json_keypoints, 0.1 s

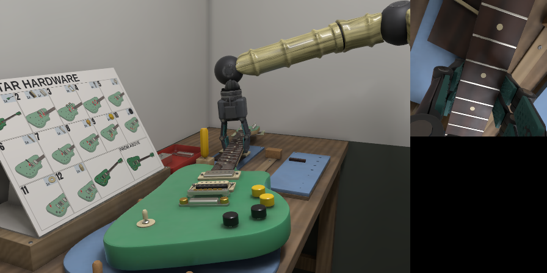R 763 -572 57, -11 0 -99, -99 -11 11, 49. Base. Camera 470 567 379, 32 -92 -24, -95 -33 0
{"arm": {"points": [777.1, -573.1, 176.2, 797.2, -568.6, 53.1, 729.6, -576.3, 60.8]}, "base": [0.0, 0.0, 0.000]}

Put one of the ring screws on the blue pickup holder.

{"arm": {"points": [767.3, -581.0, 177.5, 781.8, -578.7, 54.8, 724.1, -584.4, 61.8]}}
